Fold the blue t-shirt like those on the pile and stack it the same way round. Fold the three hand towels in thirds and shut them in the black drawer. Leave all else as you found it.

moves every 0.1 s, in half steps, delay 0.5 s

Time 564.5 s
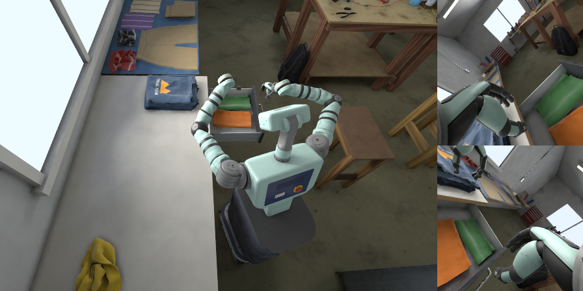C558 R585740500494599515464483592041t513512604i518566605m504567605e669712461 L521737505499599517511517402042t513488604i518433605m503433605e489730417

B504497546
B504497551
B505496555
B505496560
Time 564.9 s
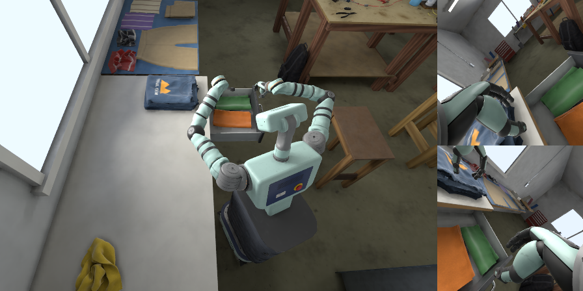C558 R574740501493599515458484589041t513512604i518566605m504567605e662712466 L510737501498599517518517403042t513488604i518433605m503433605e486730412

B506496565
B506495568
B506495571
B507495574
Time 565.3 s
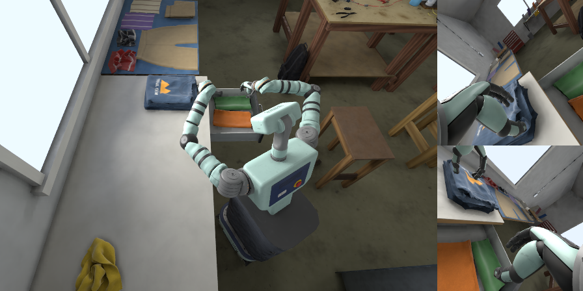C558 R549740498491599514443484581041t513512604i518566605m504567605e640712480 L485737488495599516534517407042t513488604i518433605m503433605e476730394

B507495577
B507495580
B507495581
L502496496 B507494583
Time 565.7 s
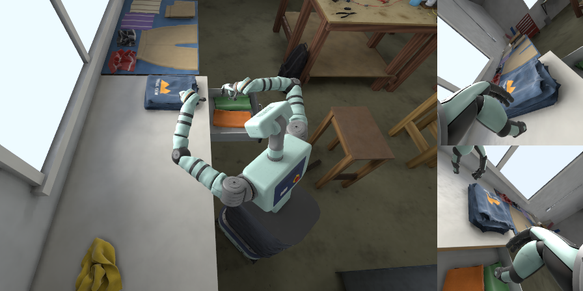C558 R519740489488599511428484567041t513512604i518566605m504567605e612712490 L459737466492599515552517416042t513488604i518433605m503433605e469730372

B507494583
B507494584
B508495584
B508495584
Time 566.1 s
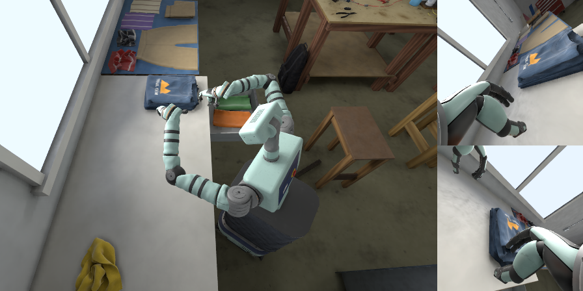C558 R491740474486599509415484551041t513512604i518566605m504567605e586712494 L437737439489599513569517429042t513488604i518433605m503433605e467730353

B507494583
B507494582
B507495579
B507495577
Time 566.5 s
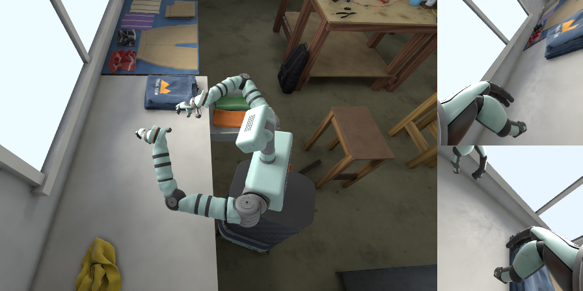C558 R463740448484599505405484527041t513512604i518566605m504567605e549712492 L420737400486599509584517449042t513488604i518433605m503433605e471730325

B507495575
B506495573
B506495570
B506496565
